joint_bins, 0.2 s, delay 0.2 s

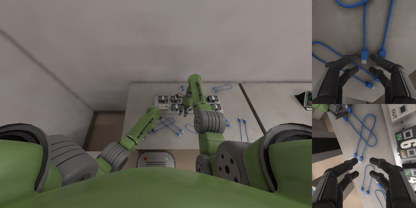R joints 6 -3 83 1 60 -138 67, 427 -202 140, -44 17 -88, 83 -29 -47, 27, tips 18 -22 147, 18 21 146, -18 21 146, -18 -21 146. L joints -32 -32 72 39 28 -105 91, 350 54 18, -7 15 -99, -91 -42 0, 26, tips 18 22 147, 18 -21 146, -18 -21 147, -18 21 147. Torso joints 823. Base. Head 0 60. Camera 99 0 853, 49 0 -87, 0 -100 0

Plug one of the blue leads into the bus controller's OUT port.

128 128 128 128 128 128 128 55 128 128 128 128 128 128 128 128 128 128 128 128 128 128 128 128 128 128 128 42 128 125 128 128 131 128 128 132 128 128 124 128 128 128 128 128 128 128
